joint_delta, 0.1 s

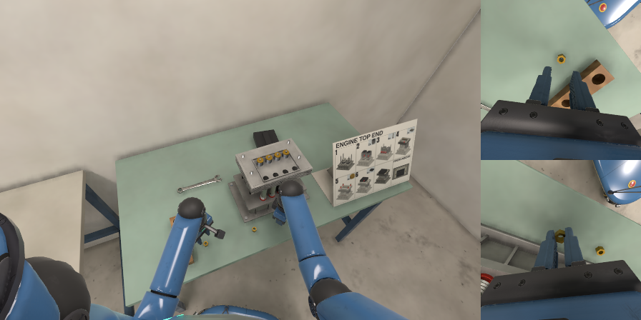R joints -17 14 74 0 -88 -49, 504 -85 56, 0 0 -100, -91 40 0, 16. L joints -3 -10 107 0 -97 65, 376 201 87, 1 0 -100, -88 47 -1, 32. Torso joints 845. Base. Camera 105 13 924, 61 10 -79, 17 -99 0

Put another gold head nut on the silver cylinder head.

R500500501500500500484 L500500465503533502500 B500500500
